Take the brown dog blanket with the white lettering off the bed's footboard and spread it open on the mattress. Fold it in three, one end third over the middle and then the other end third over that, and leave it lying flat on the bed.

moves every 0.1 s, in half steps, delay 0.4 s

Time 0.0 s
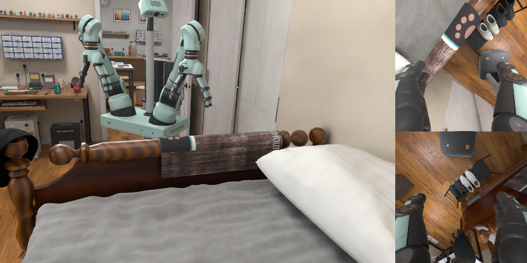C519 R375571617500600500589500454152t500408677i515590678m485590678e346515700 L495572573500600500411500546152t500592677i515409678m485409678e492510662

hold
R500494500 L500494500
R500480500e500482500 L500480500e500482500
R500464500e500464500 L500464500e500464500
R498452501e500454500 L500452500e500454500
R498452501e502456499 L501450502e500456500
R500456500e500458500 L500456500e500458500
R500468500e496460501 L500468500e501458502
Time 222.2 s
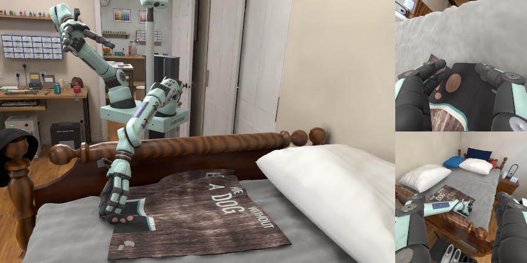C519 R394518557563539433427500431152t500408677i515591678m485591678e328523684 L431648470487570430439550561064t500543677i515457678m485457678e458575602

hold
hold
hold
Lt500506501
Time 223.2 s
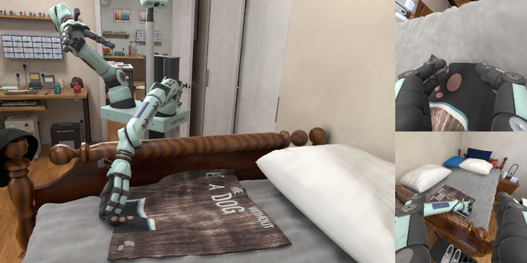C519 R394518557563539433427500431152t500408677i515591678m485591678e328523683 L431648470487569429439550561065t500544676i515457678m485457678e459575602

L503508531516500496500
L502508523512500498500t500506500
L501504515510500498500
L501494508
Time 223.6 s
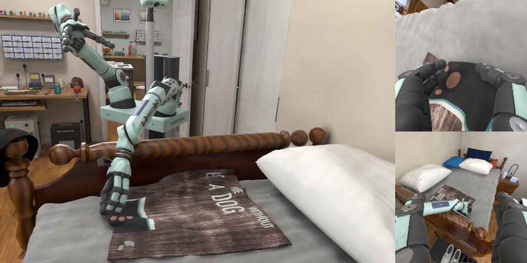C519 R393518557563539433427500431152t500408677i515591678m485591678e328523683 L431649474487574434440547565065t500544677i515457678m485457678e459573603

L500476504
L500448504
L503432507503494503500t500498500
R501500502 L510442515509480507500t500495500
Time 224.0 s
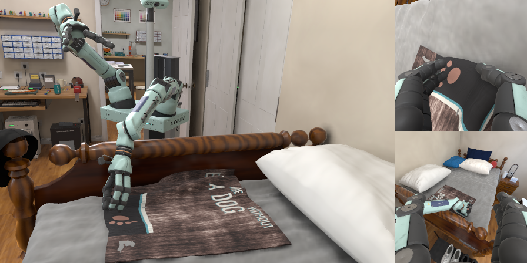C519 R393518557563539433427500431152t500408677i515591678m485591678e328523684 L431649478489580441440542568066t500545677i515457678m485457678e459570603

L515462522512472510500
L516476526513470512500
L517480528515468511500t500498500
R500498500 L517482528515468511500
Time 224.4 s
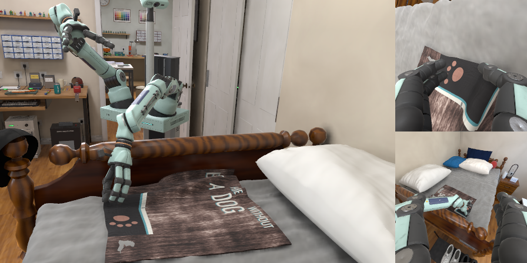C519 R393518557563539433427500431152t500408677i515591678m485591678e328523683 L432640479489581442439540568070t500550677i515457678m485457678e459564604

L514482525514468514500
R500500500 L516482526514470514500
L516482526515470511500
L518482525515468511500
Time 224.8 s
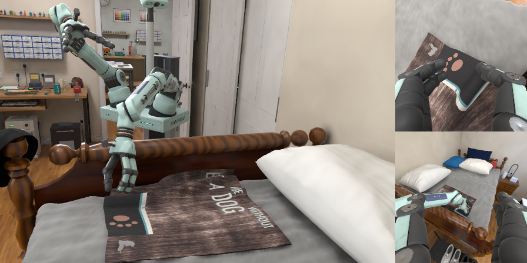C519 R393518557563539433427500431152t500408677i515591678m485591678e328523684 L435634485494585448422529556066t500545677i515457678m485457678e458557606

L516482526515468511500
L517482528515470511500
L516484526513472512500
L515486522512474510500
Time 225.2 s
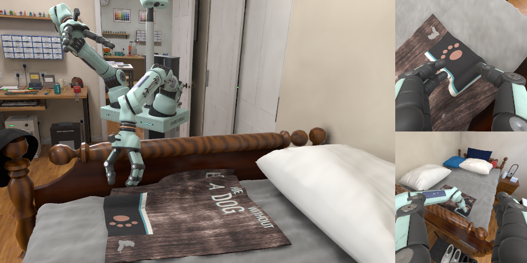C519 R394518557563539433427500431152t500408677i515591678m485591678e328523683 L439630490497590456409515539065t500545677i515457678m485457678e458553607

L513488517510478509500
L507492512507486506500e512500498
L505496507503492503500e510502498
L503498503503496501500e502504499
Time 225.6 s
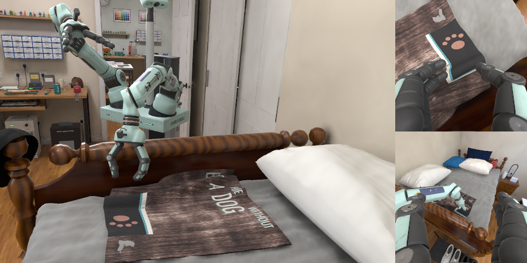C519 R393518557563539433427500431152t500408677i515591678m485591678e328523683 L442626496497593464402504518065t500545677i515457678m485457678e459551608

hold
hold
hold
L510502498t500503500i500497501m500498500
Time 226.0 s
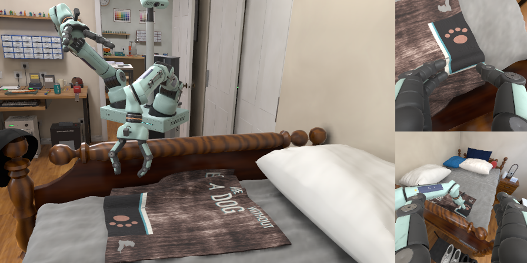C519 R393518557563539433427500431152t500408677i515591678m485591678e328523683 L444625499496595469400498506065t500545677i515457678m485457678e461550608

L524506495497498499500t500506500i500493501m500494500
L546510491495492498500t500509500i500490501m500491500
L567512485495490498500t500511500i500489500m500489500
L586518480494488496500t500511500i500488500m500488500
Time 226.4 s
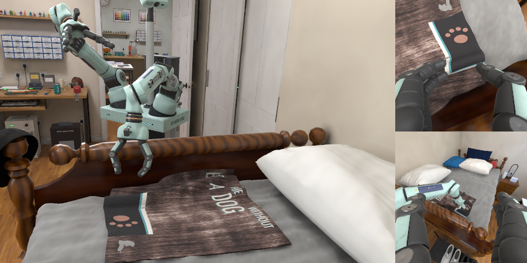C519 R393518557563539433427500431152t500408677i515591678m485591678e328523684 L444624499497595470400498506065t500545677i515457678m485457678e461551608

L597522478492486495500t500512499i500488499m500488499
L601524479490484495500t500512499i500488499m500488499
L598522477490484497500t500512500i500488500m500488500
L588526479492486497500t500511500i500488500m500488500
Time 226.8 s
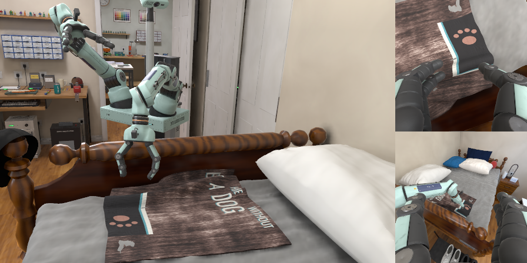C519 R393518557563539433427500431152t500408677i515591678m485591678e328523684 L453626497499594467400500501082t500553677i515449679m485449678e464551608

L572532481492490497500t500511500i500488500m500488500
L558536484492494497500t500511500i500489500m500488500
L549538488492496497500t500510501i500489500m500488500
L543542488492496497500t500509501i500489500m500489500
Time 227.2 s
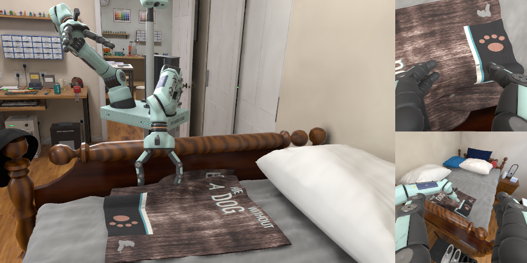C519 R393518557563539433427500431152t500408677i515591678m485591678e328523684 L474631492506592462401502490110t500567676i515434678m485435678e472554607

L536544488493496498500t500511500i500490500m500491500
L528536489493496498500m500494500
L519522493i500497500
L509510496
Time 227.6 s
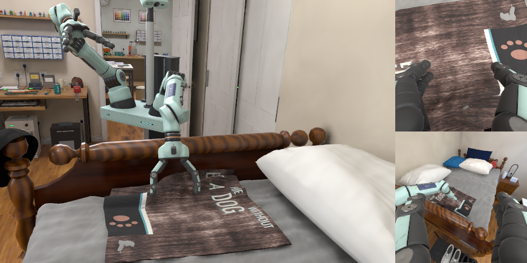C519 R393518557563539433427500431152t500408677i515591678m485591678e328523684 L488639489510590458401504484139t500581677i515420678m485419678e477560605

hold
L500500500
hold
hold
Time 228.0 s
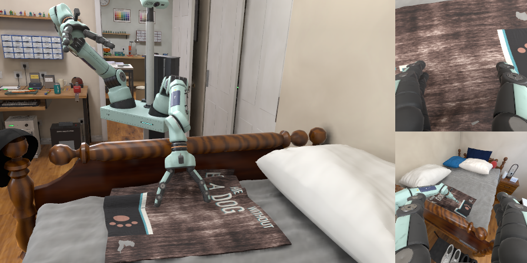C519 R394518557563539433427500431152t500408677i515591678m485591678e328523684 L494646486512588454402504482152t500592677i515410678m485410678e479565605

L500506500
L500516500
L500526500
L500528500
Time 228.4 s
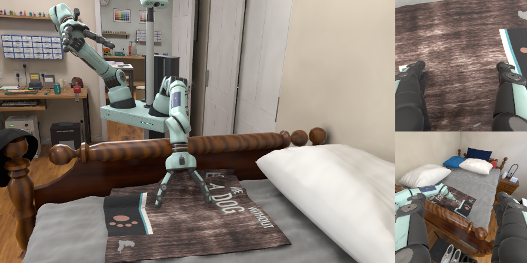C519 R393518557563539433427500431152t500408677i515591678m485591678e328523684 L495647486512588454402504482152t500592677i515409678m485409678e479566605

L500524500
L499514498498500501500
L501506491493500498500
L504502483490498497500
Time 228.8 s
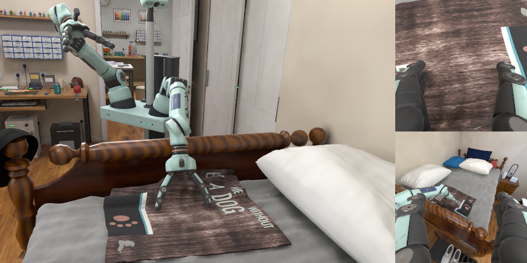C519 R393518557563539433427500431152t500408677i515591678m485591678e328523684 L495650486512588454402504482152t500592677i515409678m485409678e479568604

L507504474488498496500
L509504469485498495500
L509504473486498497500t500499500
L506504483490498497500
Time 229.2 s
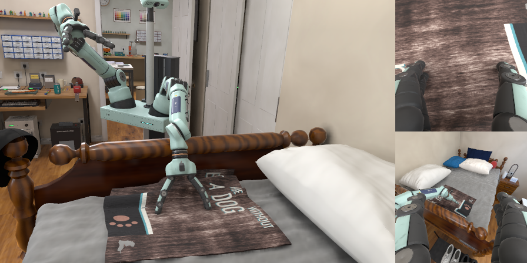C519 R393518557563539433427500431152t500408677i515591678m485591678e328523684 L495653485512587452402504482152t500592677i515409678m485409678e480569604

L503504492t500498500
L500504496497500499500
hold
hold
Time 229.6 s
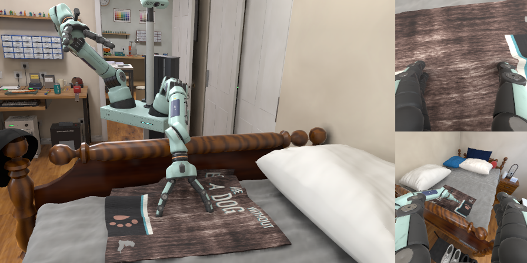C519 R393518557563539433427500431152t500408677i515591678m485591678e328523684 L497653480515582445402504480152t500593676i515409678m485409678e479572604

Lt500499501m500502501
hold
L500504504503500501500
L498504511505500502500
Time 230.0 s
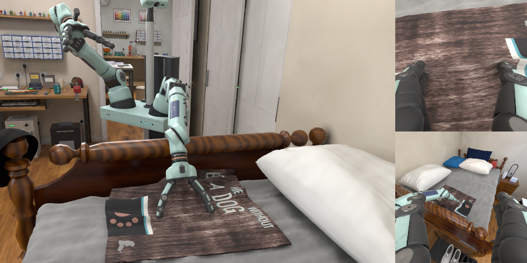C519 R393518557563539433427500431152t500408677i515591678m485591678e328523684 L497653479516580443402505479152t500592676i515409678m485408678e478572603

L494504519510502503500m500502501
L492502529514502503500
L491502531517502504500m500502501
L491502531517502504500
L492502524512502504500
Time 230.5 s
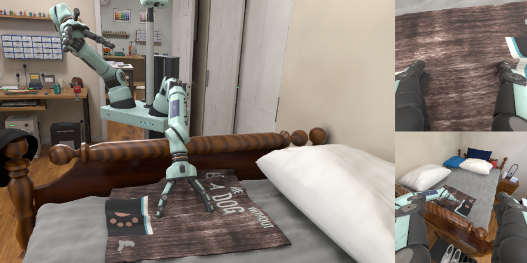C519 R393518557563539433427500431152t500408677i515591678m485591678e328523683 L497653480515582444402505480152t500592677i515409678m485409678e479571604

L494502517509502501500
L497494510504500500500m500501500
L500482504
L503458503
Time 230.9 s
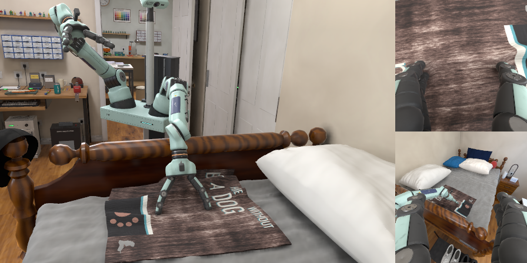C519 R393518557563539433427500431152t500408677i515591678m485591678e328523684 L495653486512587453402504482152t500591677i515409678m485410679e479569604

L507438506503500501500t500499500i500502500
L528438523507498502500t500495500i500505500m500504500
L551446543512496504500t500492500i500508500m500507500
L569460557515494505500t500490499i500510499m500510499e549454522
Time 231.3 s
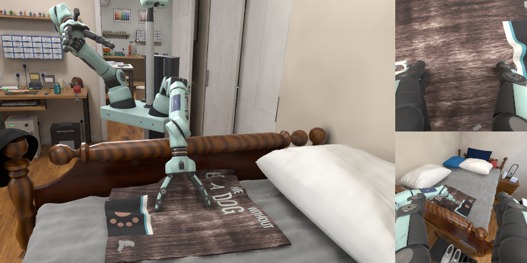C519 R393518556563539433427500431152t500408677i515591678m485591678e328523684 L495651488512588455402504482152t500591677i515409678m485411679e479566605

L573468562517494506500t500490499i500510499m500510499
L574472564519494506500t500491499i500511499m500510499
L574472564519494506500t500493500i500510500m500510500
L574474564517496506500t500494500i500511500m500510500
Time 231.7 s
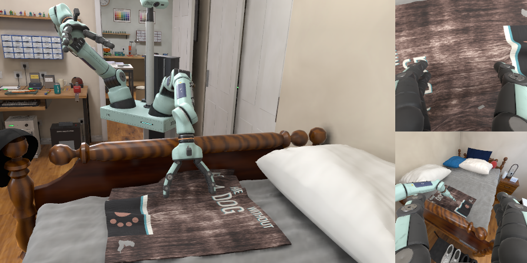C519 R393518557563539433427500431152t500408677i515591678m485591678e328523684 L502638494511591460402503480146t500585677i515416679m485417679e483557607

L576474565517496506500t500494500i500511500m500511500
L575474563519494506500t500493500i500512500m500511500
L572476560519494506500t500493500i500512500m500512500
L564478555517494504500t500492500i500512500m500512500
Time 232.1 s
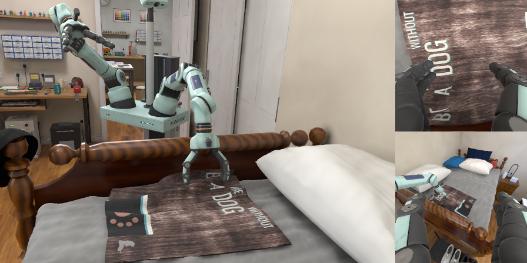C519 R393518556563539433427500431152t500408677i515591678m485591678e328523683 L518633508509596472403502476122t500574676i515430678m485430678e493550612

L552482547512496504500t500492500i500512500m500512500
L536486531510498503500t500491500i500511500m500512500
L522492519507498502500t500491500i500505500m500505500
L510498509t500491500i500505500m500505500
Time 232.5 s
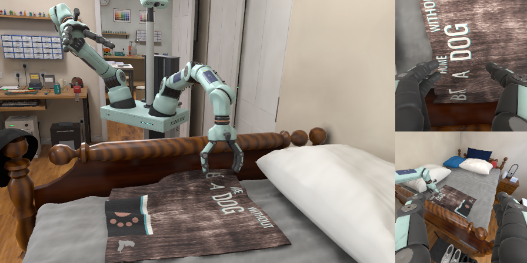C519 R393518557563539433427500431152t500408677i515591678m485591678e328523684 L533627521505599485404501473100t500566677i515443678m485443678e500548616

Lt500491500m500503500
Lt500490500
Lt500490499i500509499m500509499
Lt500499500i500501500m500501500
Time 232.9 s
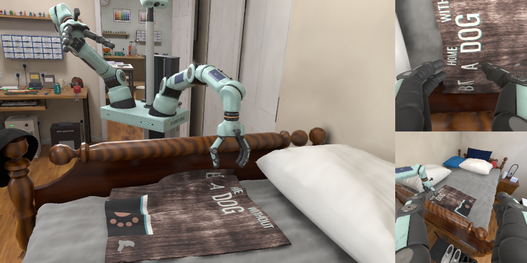C519 R393518557563539433427500431152t500408677i515591678m485591678e328523684 L540625527503599490404500471079t500556677i515454678m485454678e504550617

Lt500499500
L498508507502500499500
L499520515503500501500
L499538530505500502500
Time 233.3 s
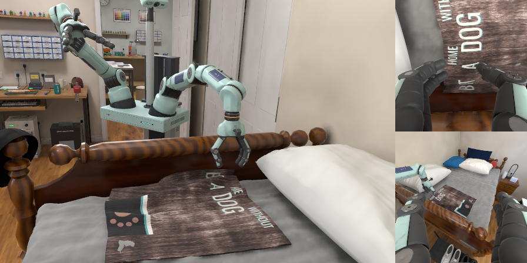C519 R393518557563539433427500431152t500408677i515591678m485591678e328523684 L540625528504599491404501471062t500544676i515460677m485460678e504550617

L501554542510500503500
L500564549510500503500
L499566548510500503500
L497556537507500502500
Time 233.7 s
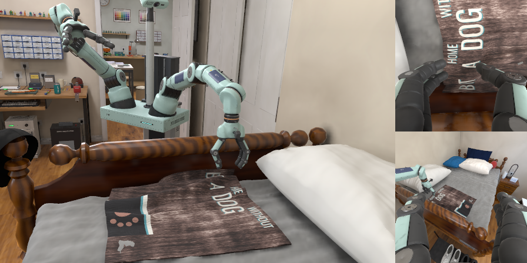C519 R393518557563539433427500431152t500408677i515591678m485591678e328523684 L540628530503600492404501471065t500545676i515458678m485458678e505549617

L497548527505500502500
L496542519
L496540512e511508502
L497536510
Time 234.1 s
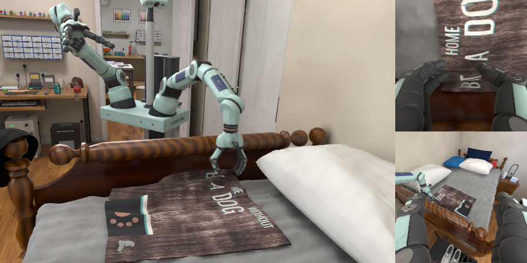C519 R393518557563539433427500431152t500408677i515591678m485591678e328523683 L540641540501600499404501471065t500545676i515458678m485458678e507546619

L498532507
L501520497
L504508488499500498500
L511506468497500497500
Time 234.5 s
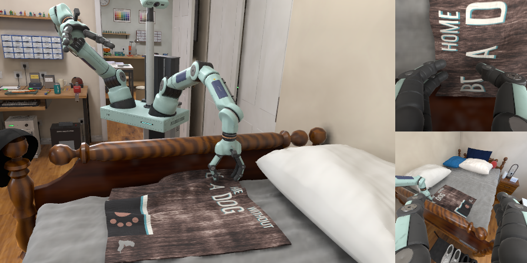C519 R393518557563539433427500431152t500408677i515591678m485591678e328523684 L539651543500600501404501471065t500545676i515458678m485458678e508547620

L519506450495500498500m500499500
L522506440492500497500
L523506438489500494500i500499501
L521506436484500491500
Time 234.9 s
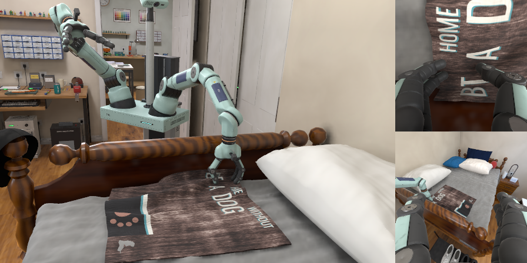C519 R393518557563539433427500431152t500408677i515591678m485591678e328523684 L539653542501600500404501471064t500544676i515458678m485458678e509550619

L521506436479500489500t500500501
L521506438476500488500
L520506441476500488500
L516508453481500490500
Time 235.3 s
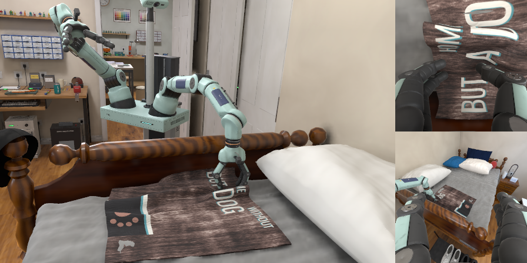C519 R393518557563539433427500431152t500408677i515591678m485591678e328523684 L544653530504600494404502471065t500544676i515457678m485457678e508562614

L511506468486500492500m500499501
L505498485
L499486498t500501501
L495464510t500501500
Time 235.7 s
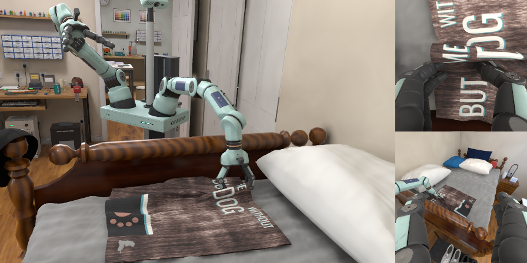C519 R393518557563539433427500431152t500408677i515591678m485591678e328523684 L548653518511597479404504471065t500544677i515456679m485457678e507566613

L488440519
L466426517503500501500t500500499m500501499
L441426508506500504500
L424434497509500507500
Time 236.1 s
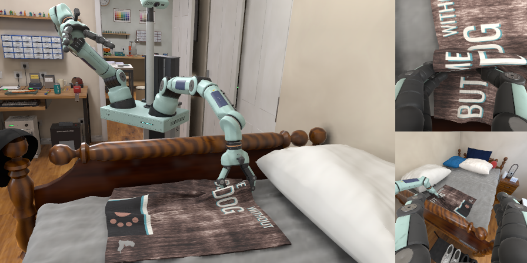C519 R394518556563539433427500431152t500408677i515591678m485591678e328523684 L548651516513596475404505471066t500545677i515457679m485456679e507565613

L418440493510500509500
L424448492510500509500
L436456495507500508500
L455472496506500504500
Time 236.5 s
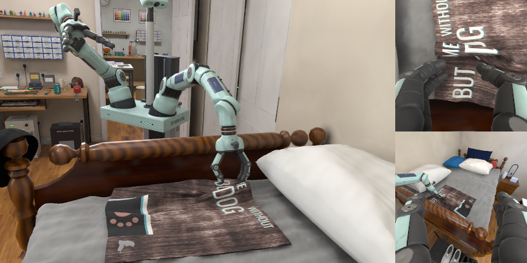C519 R393518557563539433427500431152t500408677i515591678m485591678e328523684 L540637519511597477404504471065t500545677i515456679m485457678e504550617

L473482497503500503500
L487494499
L496498500
hold
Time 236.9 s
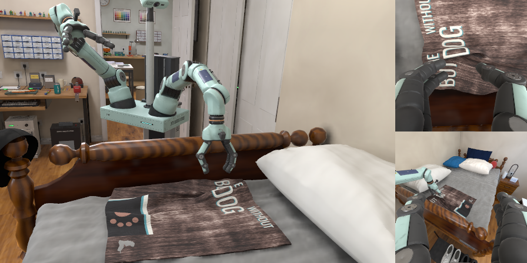C519 R393518557563539433427500431152t500408677i515591678m485591678e328523684 L525626517506598482404500471065t500545677i515457679m485457678e497547615

hold
hold
hold
hold
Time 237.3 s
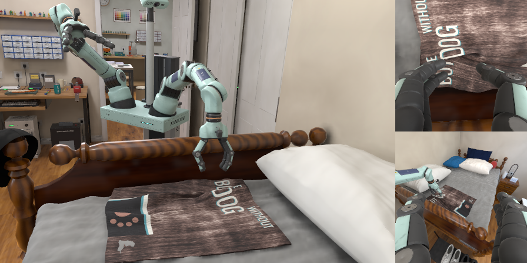C519 R393518557563539433427500431152t500408677i515591678m485591678e328523684 L522625517505598483404500471065t500545677i515457679m485457678e496548614

hold
L507504508503500501500
L515508518
L530518534504500500500
L542524548507500502500
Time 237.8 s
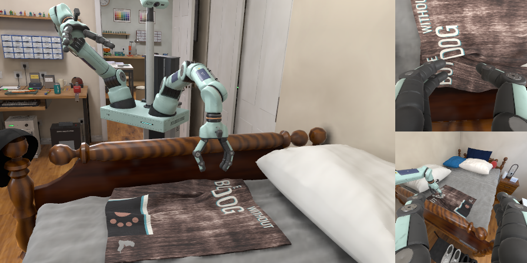C519 R393518557563539433427500431152t500408677i515591678m485591678e328523684 L522625517505598483404500471065t500545677i515457679m485457678e496548614

L553530559511500502500
L557534564512500504500e540494521
L560536567512500504500e543496524
L561536569511500502500
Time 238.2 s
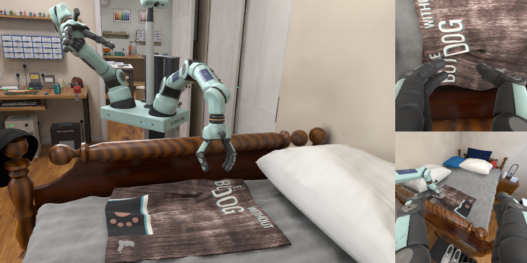C519 R393518557563539433427500431152t500408677i515591678m485591678e328523684 L527628522504599486404500471065t500545677i515457679m485457678e498546615

L556532562511500502500
L549528554510500503500
L534522538507500502500
L522512524
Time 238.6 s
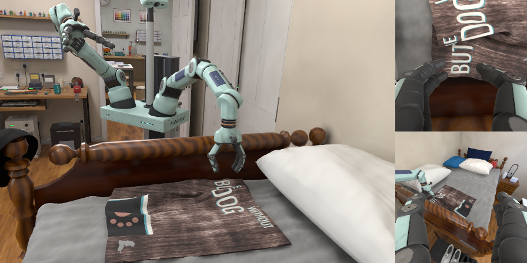C519 R393518557563539433427500431152t500408677i515591678m485591678e328523683 L539635536502600494404500471065t500545677i515457679m485457678e506544620

L509504512502500499500
hold
hold
hold
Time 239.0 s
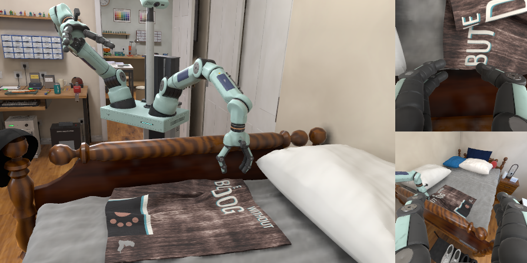C519 R394518557563539433427500431152t500408677i515591678m485591678e328523683 L548641546500600500404500471066t500545677i515457679m485457678e511544623

L500510500
L502518499
L502530499
L504536499
L504540499
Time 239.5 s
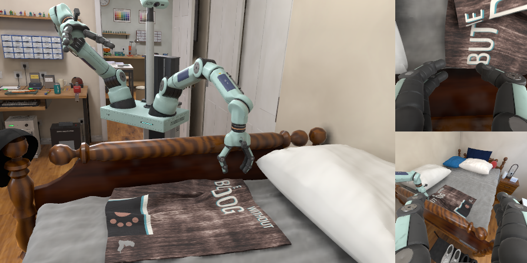C519 R393518557563539433427500431152t500408677i515591678m485591678e328523684 L549641547501600501404501471066t500545677i515457679m485457678e512544623

L504538499
L502530499
L503522501
L503512501
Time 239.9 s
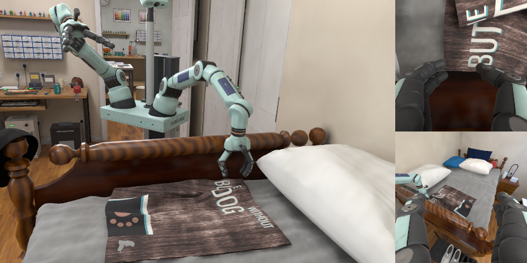C519 R393518557563539433427500431152t500408677i515591678m485591678e328523684 L549647547501600501404501471066t500545677i515457679m485457678e513547622

hold
L500506500t500499500
Lt500498500i500502500m500501501
Lt500495500i500505500m500505501
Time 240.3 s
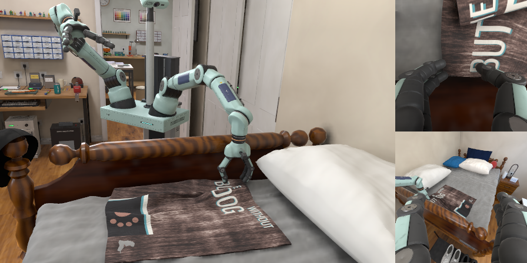C519 R393518557563539433427500431152t500408677i515591678m485591678e328523684 L550653547501600501404501471065t500545677i515457678m485457678e513551621

hold
Lt500495500i500505500m500505500
Lt500495500i500505500m500506500
Lt500495500i500505500
Lt500495500i500505500m500506500
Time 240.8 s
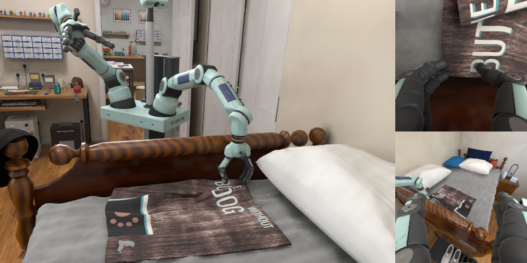C519 R393518557563539433427500431152t500408677i515591678m485591678e328523684 L550653547501600500404501471063t500544677i515458678m485459678e513551621

Lt500495500i500506500m500506500
Lt500495500m500506500
Lt500495500i500506500m500506500
Lt500494500i500506500m500506500
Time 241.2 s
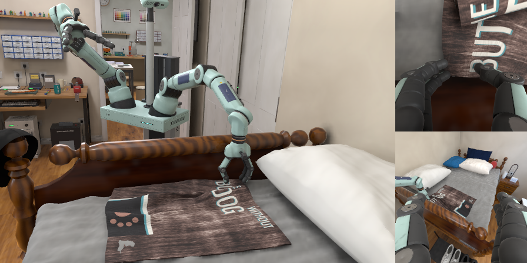C519 R393518557563539433427500431152t500408677i515591678m485591678e328523684 L550653547501600500404501471056t500541677i515461678m485463679e513551621

Li500506500m500506500
Lt500494499i500506499m500507499
Lt500494499i500506499m500507499
Li500506499m500507499
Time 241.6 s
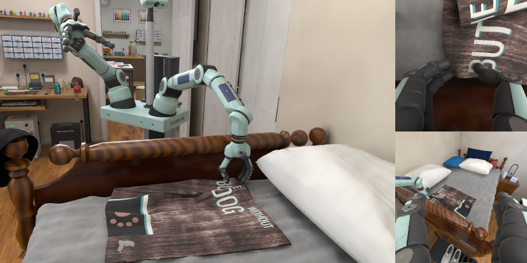C519 R393518557563539433427500431152t500408677i515591678m485591678e328523684 L550653547501600500404501471049t500538677i515465679m485468679e513551621

Lt500499500i500505500
Li500505500m500505500
Li500505500m500505500
Li500505500m500505500
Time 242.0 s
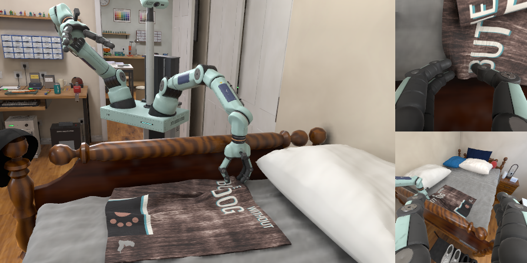C519 R393518557563539433427500431152t500408677i515591678m485591678e328523684 L550653547501600500404501471040t500534677i515470678m485474678e513551621

Li500506500m500505500
Lm500505500
Li500501500m500505500
Lm500506500
